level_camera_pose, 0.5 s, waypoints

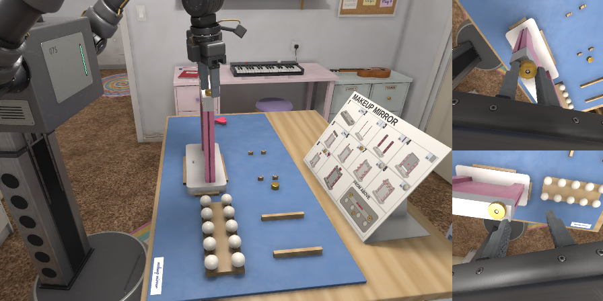R -41 235 757, 4 100 6, 46 3 -89, 54. L -69 251 1015, 0 100 -1, 82 0 -57, 25. Base. Camera 1386, 0 48 88, 100 0 0
R490559439504600506546503411054 L483563504500600499582500443025 B500500500

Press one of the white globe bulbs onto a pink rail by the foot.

R491574422511598517484518403054 L483563504500600499583500444000 B501500500
